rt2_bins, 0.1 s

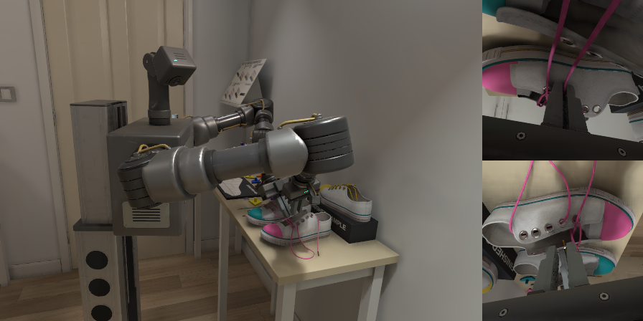R 479 1 114, 3 43 -90, -91 -37 -20, 12. L 465 58 73, 39 -49 -78, 90 38 21, 3. Base. Camera 228 -906 507, 7 97 -25, 100 -6 4

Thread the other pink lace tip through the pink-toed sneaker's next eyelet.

0 128 129 126 128 128 129 226 128 128 128 128 128 128 242 128 128 128
